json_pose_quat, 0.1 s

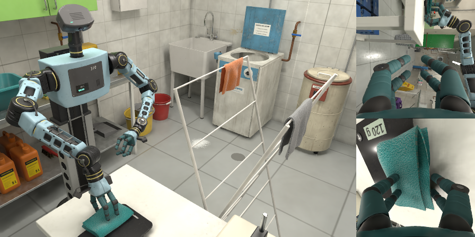R 645 -340 894, 38 -5 -92, -91 13 -39, 61, tips 19 -39 131, 19 38 131, -19 38 131, -19 -39 131. L 366 -31 874, 30 -94 -17, 5 -17 98, 20, tips 19 18 131, 19 -18 131, -19 -18 131, -19 18 131. Camera 1311 -775 1701, -54 69 -48, 78 63 2
{"right": {"position": [0.645, -0.340, 0.894], "rotation": [0.131, -0.643, 0.740, -0.147], "gripper": 0.061, "thumb": [0.019, -0.039, 0.131], "index": [0.019, 0.038, 0.131], "middle": [-0.019, 0.038, 0.131], "ring": [-0.019, -0.039, 0.131]}, "left": {"position": [0.366, -0.031, 0.874], "rotation": [0.635, 0.757, 0.120, 0.101], "gripper": 0.020, "thumb": [0.019, 0.018, 0.131], "index": [0.019, -0.018, 0.131], "middle": [-0.019, -0.018, 0.131], "ring": [-0.019, 0.018, 0.131]}}

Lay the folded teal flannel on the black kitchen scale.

{"right": {"position": [0.649, -0.339, 0.893], "rotation": [0.119, -0.646, 0.742, -0.135], "gripper": 0.071, "thumb": [0.019, -0.046, 0.131], "index": [0.019, 0.043, 0.131], "middle": [-0.019, 0.043, 0.131], "ring": [-0.019, -0.046, 0.131]}, "left": {"gripper": 0.019}}
